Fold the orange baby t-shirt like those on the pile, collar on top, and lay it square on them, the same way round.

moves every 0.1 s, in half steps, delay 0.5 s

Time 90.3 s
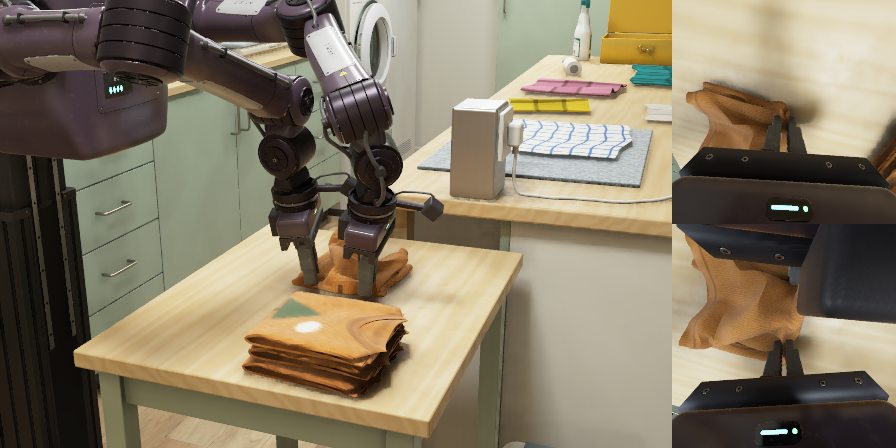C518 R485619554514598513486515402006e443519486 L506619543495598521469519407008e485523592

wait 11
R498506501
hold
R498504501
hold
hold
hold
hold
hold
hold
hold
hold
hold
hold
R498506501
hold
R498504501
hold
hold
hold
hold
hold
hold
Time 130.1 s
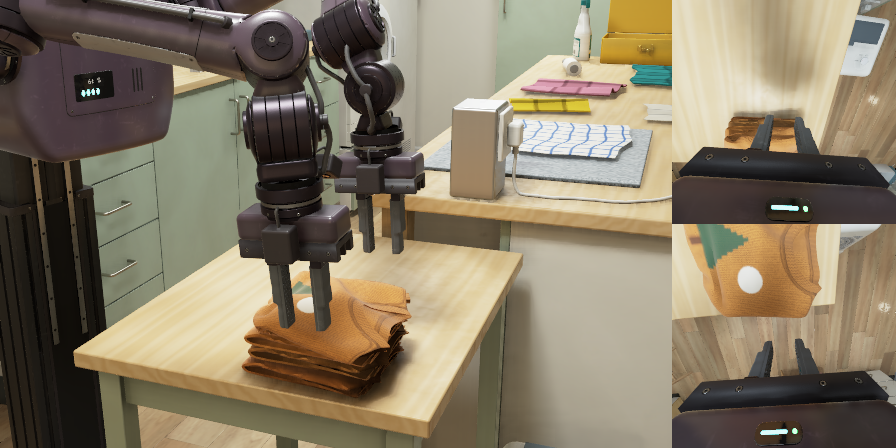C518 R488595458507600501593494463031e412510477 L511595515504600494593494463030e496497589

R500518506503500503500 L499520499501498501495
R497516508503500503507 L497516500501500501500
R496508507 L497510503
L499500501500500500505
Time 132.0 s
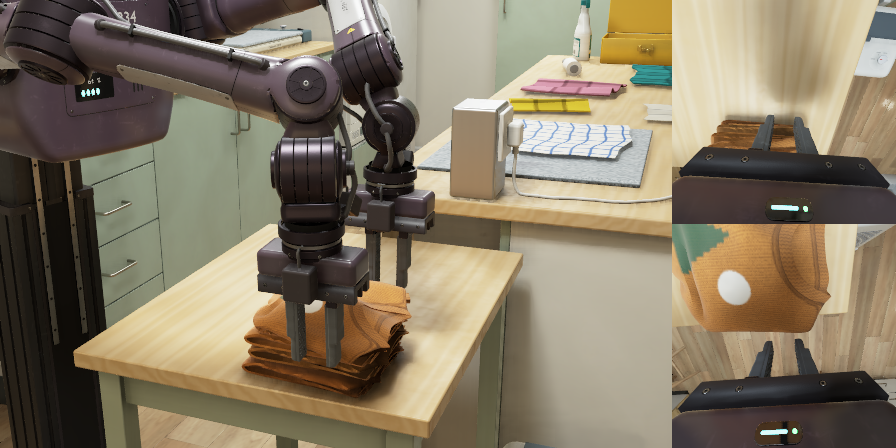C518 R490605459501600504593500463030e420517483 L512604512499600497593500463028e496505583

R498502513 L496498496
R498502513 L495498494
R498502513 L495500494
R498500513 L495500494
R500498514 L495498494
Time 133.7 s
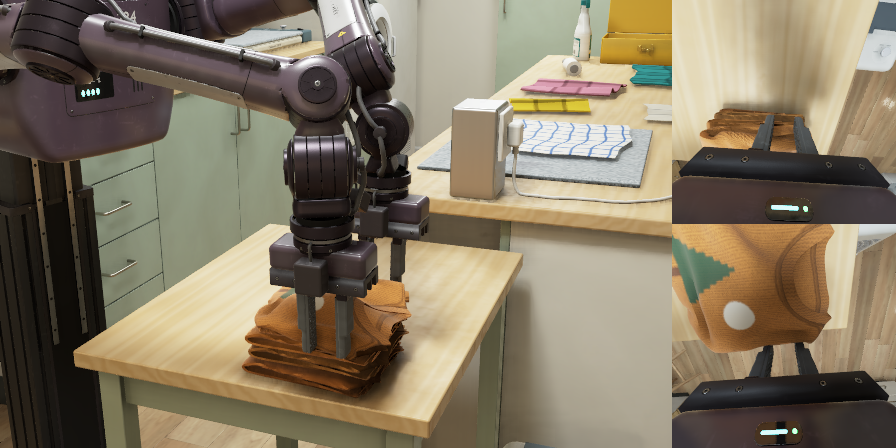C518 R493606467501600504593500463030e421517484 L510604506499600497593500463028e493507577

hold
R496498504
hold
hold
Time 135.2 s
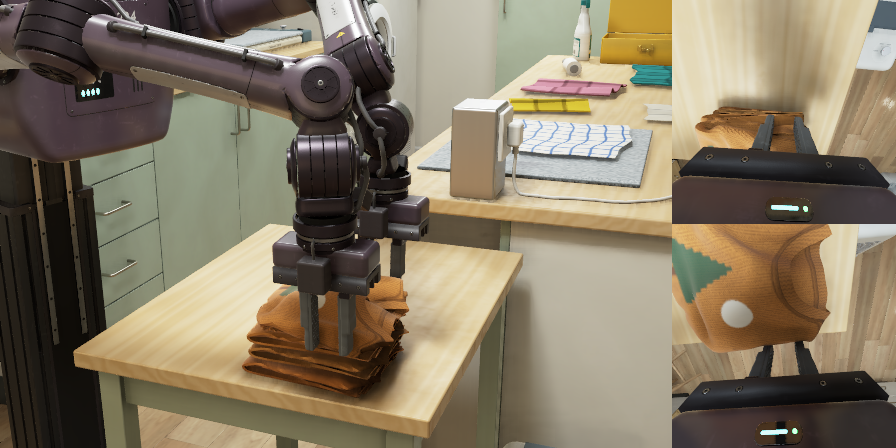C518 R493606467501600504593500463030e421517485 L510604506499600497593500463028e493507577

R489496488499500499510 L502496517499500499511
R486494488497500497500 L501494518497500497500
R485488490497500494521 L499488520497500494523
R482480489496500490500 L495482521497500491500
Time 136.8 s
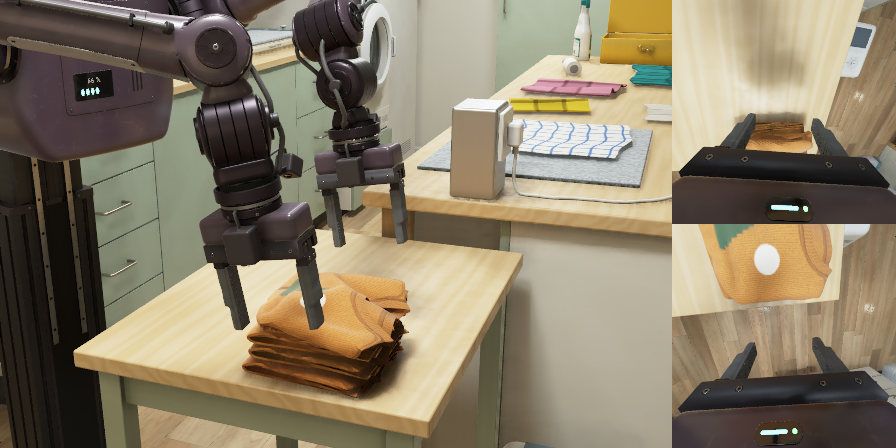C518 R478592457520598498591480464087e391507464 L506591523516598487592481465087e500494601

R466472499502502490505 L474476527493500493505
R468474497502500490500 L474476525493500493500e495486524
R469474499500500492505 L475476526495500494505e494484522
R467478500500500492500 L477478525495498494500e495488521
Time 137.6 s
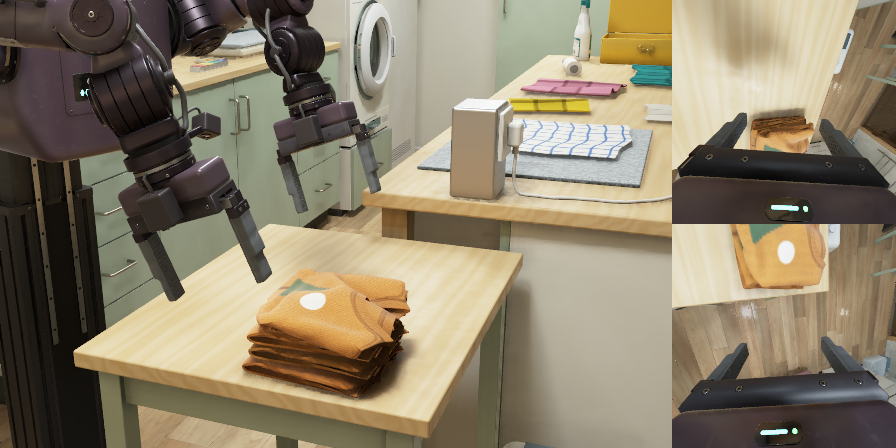C518 R463580455536593498586466462110e364507459 L495580535528593476589465470110e499488617

hold
hold
hold
R500496503
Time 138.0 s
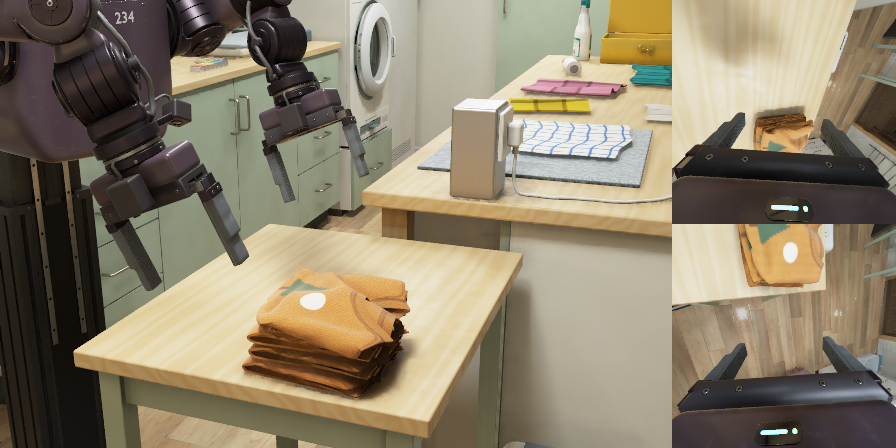C518 R459578456540592498585463462110e358508459 L492577538531592474588462471110e498487619

R501496501
hold
hold
hold
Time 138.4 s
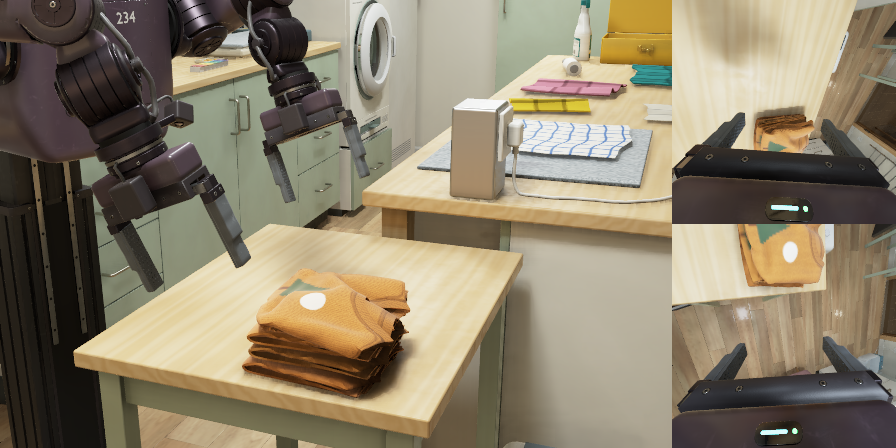C518 R459578455539592498585463462110e358508459 L492578538531592474588463471110e498486619

hold
hold
hold
hold
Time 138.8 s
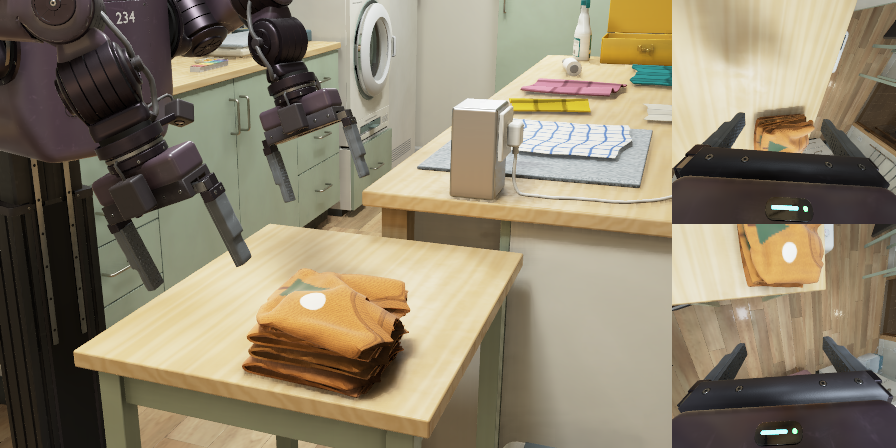C518 R460578455539592498585463462110e358508459 L492578538531592474588463471110e498486619

hold
hold
hold
R500498503
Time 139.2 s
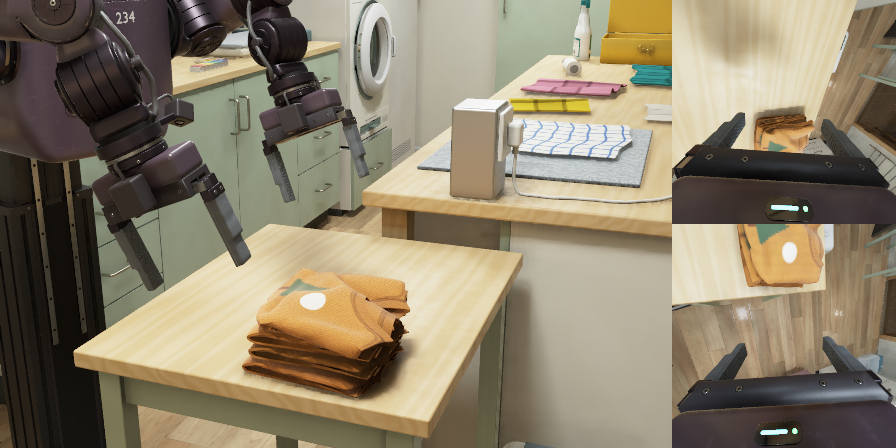C518 R460578455539592498585463462110e358508459 L492578538531592474588463471110e498486619

hold
hold
hold
hold
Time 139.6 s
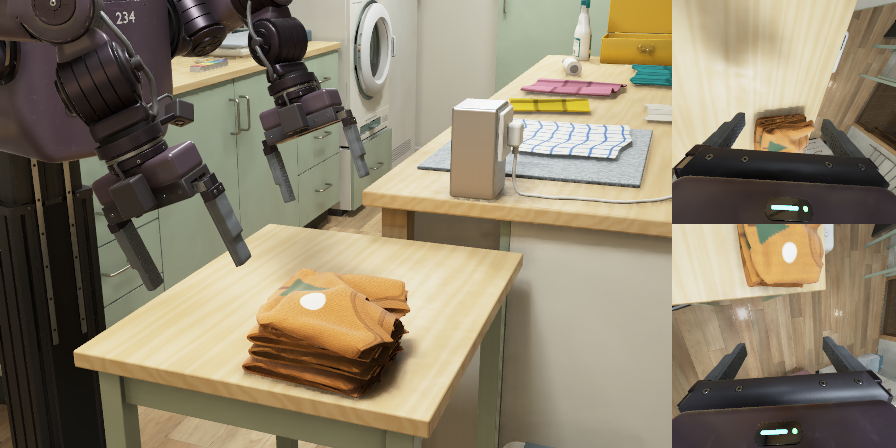C518 R460578455539592498585463462110e358508459 L492578538531592474588463471110e498487619

done
